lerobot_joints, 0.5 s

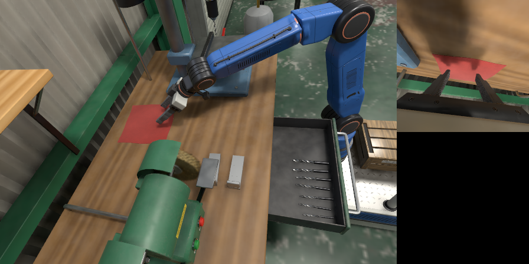R joints -26 11 90 -25 35 33, 1050 233 240, 74 9 -66, -12 99 0, 79. Camera 614 802 895, 30 -57 -77, -95 -23 -20
{"j1.pos": -25.7, "j2.pos": 10.8, "j3.pos": 89.9, "j4.pos": -24.5, "j5.pos": 34.8, "j6.pos": 33.1, "grip.pos": 62}

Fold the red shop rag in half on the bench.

{"j1.pos": -25.9, "j2.pos": 11.0, "j3.pos": 90.4, "j4.pos": -24.6, "j5.pos": 34.1, "j6.pos": 33.2, "grip.pos": 62}
